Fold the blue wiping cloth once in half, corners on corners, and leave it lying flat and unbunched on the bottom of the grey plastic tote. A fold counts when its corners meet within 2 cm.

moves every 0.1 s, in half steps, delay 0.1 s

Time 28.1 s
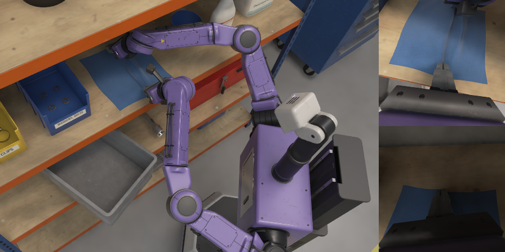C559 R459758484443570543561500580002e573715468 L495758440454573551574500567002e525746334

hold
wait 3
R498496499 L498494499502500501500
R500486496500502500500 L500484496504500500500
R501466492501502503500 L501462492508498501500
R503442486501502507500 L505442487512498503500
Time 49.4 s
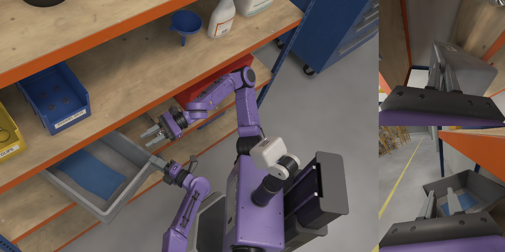C559 R495786404417529453448489585028e595794490 L501823405419517556514599491014e521792297

L406500514499492497500e488530502
L402500514499490497500e489530506
L402500514499490497500
L402500514499490497500
L401500516499490497500
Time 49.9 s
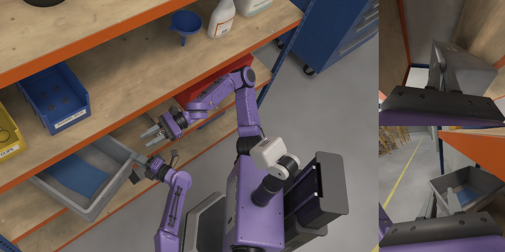C559 R495786404417529453448489585028e595794490 L482823409416517552514599491014e518797298

L400500518499488497500
L400500518498486499500
L401500520498484499500
L403500521498484499500
L404500524499484497500e499526560
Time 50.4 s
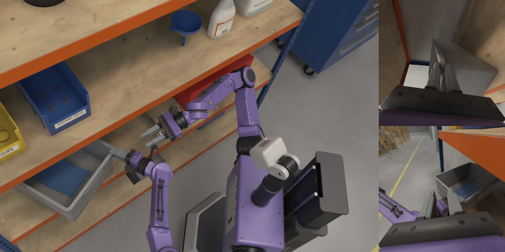C559 R495786404416529453448489585028e595794490 L462823413413517546515599492014e517802304

L404500524499482497500
L409500523499484497500
L414500521501484498500
L431500515501486498500
L450502512
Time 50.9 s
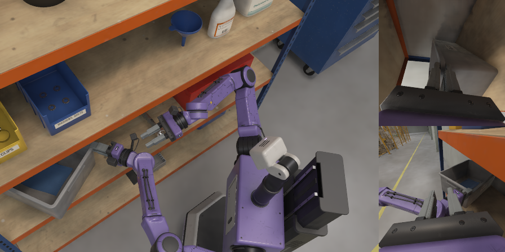C559 R495786404416529453448489585028e595794490 L443823418408517537516599494014e518807316

L474502507
hold
L497502501499498497500
hold
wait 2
L498502499499498497524
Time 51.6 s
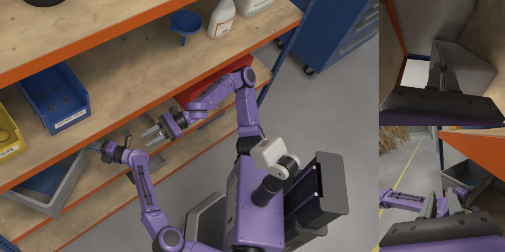C559 R495786404417528453448489585028e595794490 L438823419407516534516599495014e519809322

hold
hold
L502498501
hold
hold
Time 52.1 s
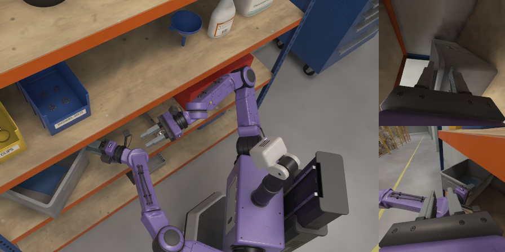C559 R495786404417529453448489585028e595794490 L438823419407518533517598494038e519809322

L507498499
L517496494
L541492484
L566486475
L588482469
L599480464e499456444
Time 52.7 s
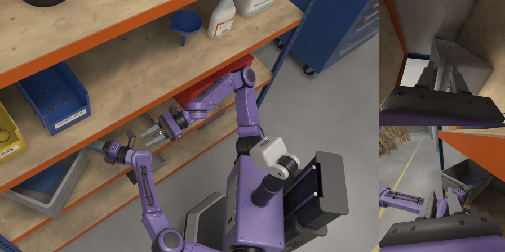C559 R495786404417528453448489585028e595794490 L443822417407518533517598494038e519806319

L592482466
L574488472
L548492483
L525496491
hold
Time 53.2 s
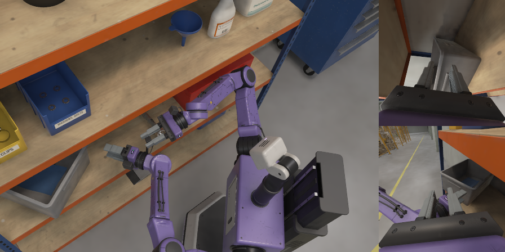C559 R495786404417528453448489585028e595794490 L460819411407517533516598494038e519798310

hold
hold
hold
hold
hold
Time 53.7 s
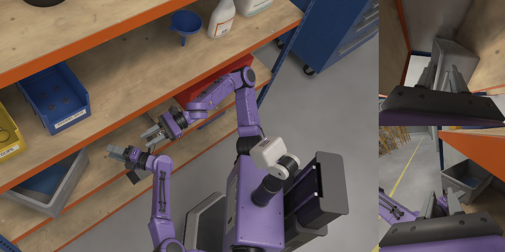C559 R495786404417529453448489585028e595794490 L461819410407518533517598494038e519797309

hold
hold
hold
hold
hold
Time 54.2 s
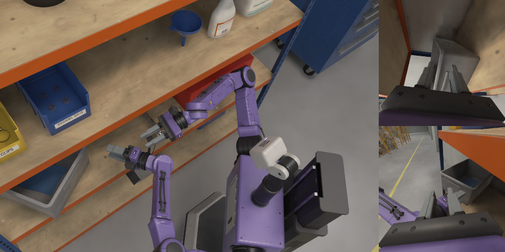C559 R495786404417529453448489585028e595794490 L461819410407518533517598494038e519797309

done
